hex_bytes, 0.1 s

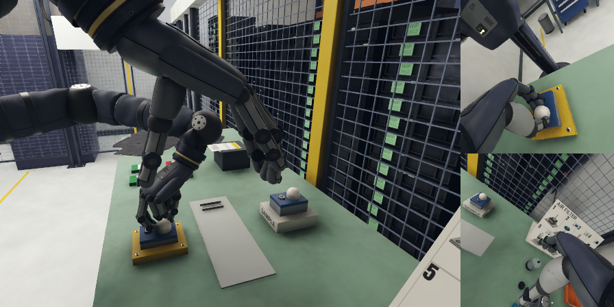R -23 105 245, 0 100 0, 97 0 25, 96, tips 15 -12 123, 21 106 124, 4 106 125, -13 107 122, -28 104 102. L -147 331 492, 0 100 -1, 83 0 56, 22, tips 21 -28 124, 24 -64 125, 6 -65 124, -10 -43 56, -22 -41 51. Camera 390, 0 34 94, 100 0 0

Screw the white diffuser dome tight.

7FF8008008008008000008008008008008008008008008008008008008008008007FF800800800800800EE98338498198047D28068037E0807800800800800800800
